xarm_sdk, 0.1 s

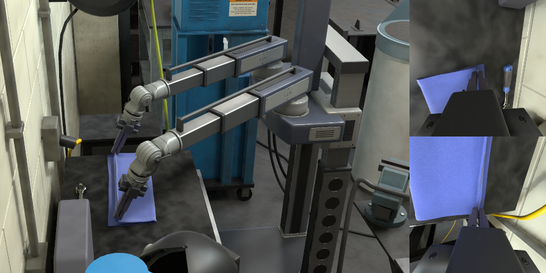R 733 234 35, 41 0 -91, 91 1 41, 4. L 738 624 34, 41 0 -91, 91 1 41, 4. Camera 749 2061 1137, -16 -85 -50, -99 17 4
right.set_servo_cartesian([733.1, 234.3, 35.1, 155.5, 0.0, 90.4])
right.set_gripper_position(38)
left.set_servo_cartesian([737.6, 623.7, 34.0, 155.9, 0.0, 90.5])
left.set_gripper_position(39)

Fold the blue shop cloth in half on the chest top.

right.set_servo_cartesian([736.8, 234.2, 28.7, 159.7, 0.2, 90.4])
right.set_gripper_position(0)
left.set_servo_cartesian([740.4, 623.9, 27.1, 160.1, 0.0, 90.4])
left.set_gripper_position(0)
